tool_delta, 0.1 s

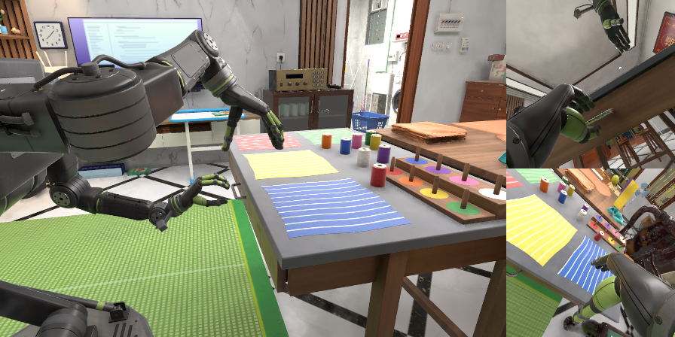R -8 168 639, 0 100 0, 98 0 21, 96, tips 15 -12 123, 21 106 124, 4 106 125, -13 107 122, -28 104 102. L -100 377 831, 98 17 5, -17 98 -1, 35, tips 15 -22 124, 21 -72 125, 4 -72 125, -12 -73 122, -27 -75 109. Base. Camera 1041, -1 33 94, 100 2 0

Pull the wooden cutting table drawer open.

R500500497500500500500 L499497502500500500501t500500500i500500500m500500500r500499500 B500500500
